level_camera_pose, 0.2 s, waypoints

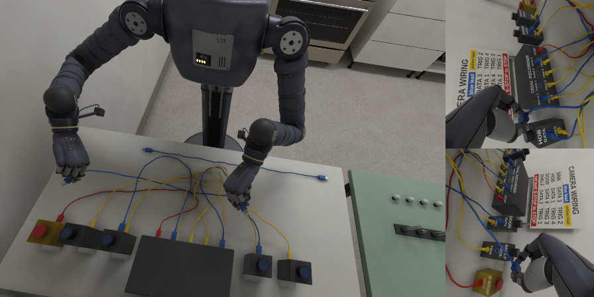R -406 620 235, -46 77 -45, 71 1 -70, 3, tips 15 35 124, 17 61 126, 7 45 63, -10 43 56, -22 41 51. L 102 619 161, 31 76 -57, 88 -1 47, 3, tips 15 -36 125, 16 -62 127, 7 -45 63, -10 -43 56, -22 -42 51. Base. Camera 850, 6 87 49, 100 -7 0
R398655309454577455571501430003t500500500i500500500m500500500r500500500l500500500 L525655290531576443588499547003t500500500i500500500m500500500r500500500l500500500 B500500500

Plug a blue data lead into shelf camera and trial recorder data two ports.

R399657305462577448581500442000t502519493i502479492l501499500 L519657288521577439595500532000t502480492i503522492
